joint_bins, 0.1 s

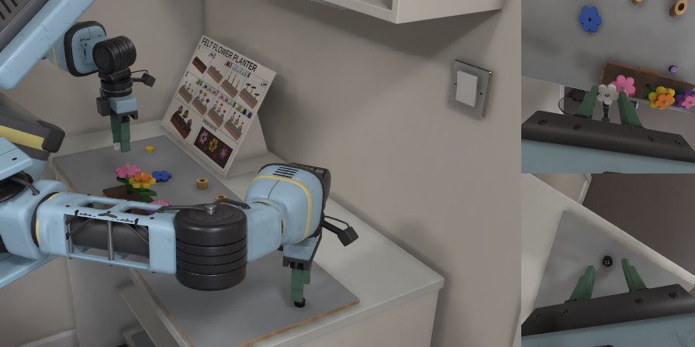R joints 131 66 -108 94 -86 81 -96, 515 -435 52, 0 0 -100, -84 -55 0, 48. L joints 134 33 -92 108 102 -92 66, 470 121 163, 0 1 -100, -15 -99 -1, 37. Torso joints 355. Base. Camera -214 -1161 784, 59 68 -44, 76 -65 1

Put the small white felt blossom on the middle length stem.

128 128 128 128 128 128 128 110 127 123 129 126 128 129 130 74 128 128 128 128
